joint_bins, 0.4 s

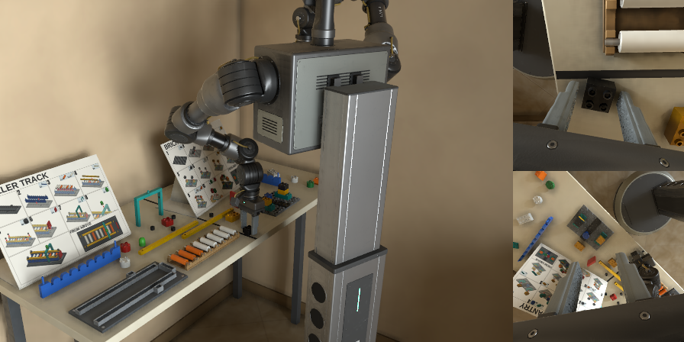R joints 137 33 -104 134 -70 36 116, 370 -200 511, 0 0 -100, -98 22 0, 41. L joints 62 5 -122 104 -62 -35 104, 293 77 19, 1 0 -100, 99 12 1, 46. Torso joints 904. Base. Camera -1046 968 855, 77 -53 -36, -56 -83 2

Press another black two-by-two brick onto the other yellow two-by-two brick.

128 128 128 128 128 128 128 96 128 128 128 128 128 128 128 15 128 128 128 128
